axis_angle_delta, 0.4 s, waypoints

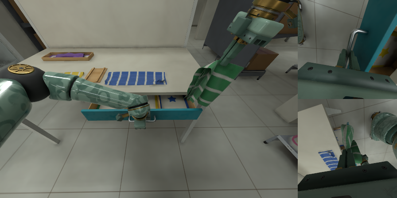R 567 -258 1035, 6 18 -98, -100 -1 -7, 3. L 522 37 723, 27 0 -96, 96 1 27, 12. Base. Head 0 46. Camera 235 0 1190, 70 0 -72, 0 -100 0

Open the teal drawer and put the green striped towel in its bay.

right position: 0.0 0.0 0.0; rotation: 0.03 -0.38 -0.92 0.1; gripper: 0.0
left position: -9.0 -0.1 0.0; rotation: 0.03 1.00 -0.08 5.8; gripper: 0.9
base: 0.0 0.0 0.0
